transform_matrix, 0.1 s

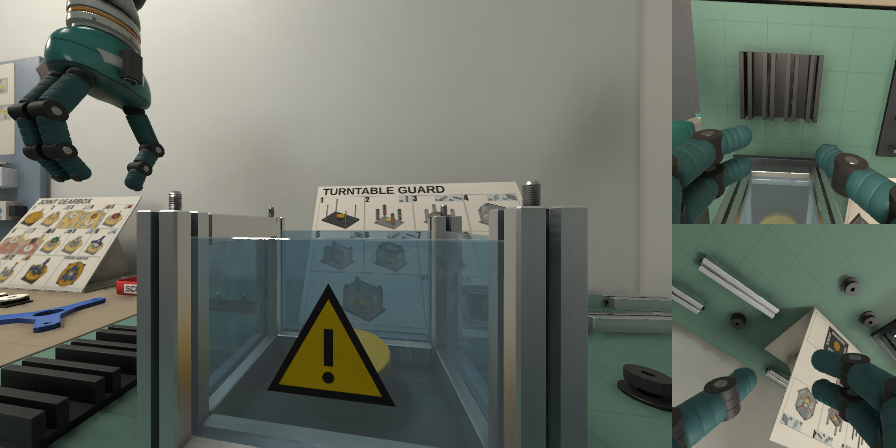R 510 -447 321, 26 25 -93, -70 72 0, 38, tips 0 -28 145, 12 27 147, -12 27 147. L 421 296 237, -1 0 -100, 100 -7 -1, 43, tips 0 31 145, 12 -30 146, -12 -30 146. Base. Head 6 0. Camera 191 9 178, 100 10 0, 10 -100 0
right matrix: -0.666 -0.698 0.264 0.510 -0.650 0.716 0.255 -0.447 -0.367 -0.002 -0.930 0.321; gripper: 0.038; thumb: 0.000 -0.028 0.145; index: 0.012 0.027 0.147; middle: -0.012 0.027 0.147
left matrix: 0.068 0.998 -0.010 0.421 0.998 -0.068 -0.003 0.296 -0.004 -0.010 -1.000 0.237; gripper: 0.043; thumb: 0.000 0.031 0.145; index: 0.012 -0.030 0.146; middle: -0.012 -0.030 0.146
base: 0.000 0.000 0.000
head: 0.097 0.002

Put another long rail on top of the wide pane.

right matrix: -0.665 -0.698 0.264 0.509 -0.650 0.716 0.255 -0.447 -0.367 -0.002 -0.930 0.321; thumb: 0.000 -0.029 0.145
left matrix: 0.093 0.996 -0.010 0.430 0.996 -0.093 -0.003 0.294 -0.004 -0.010 -1.000 0.236; gripper: 0.044; index: 0.012 -0.029 0.146; middle: -0.012 -0.029 0.146
base: -0.001 -0.008 0.023
